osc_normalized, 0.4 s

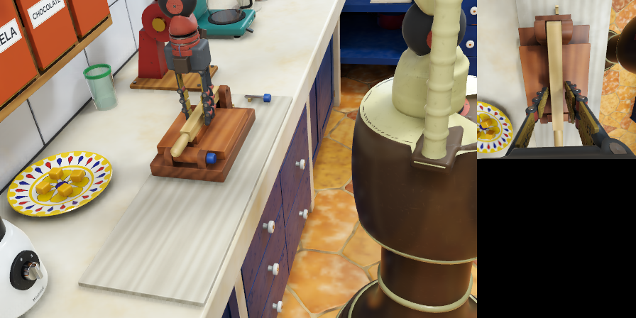R 509 236 119, -1 0 -100, -98 -21 1, 38. Camera -206 1177 800, 45 -68 -58, -87 -48 -11

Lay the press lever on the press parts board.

[0.001, 0.000, -0.013, -0.003, 0.003, 0.002, 1.00]
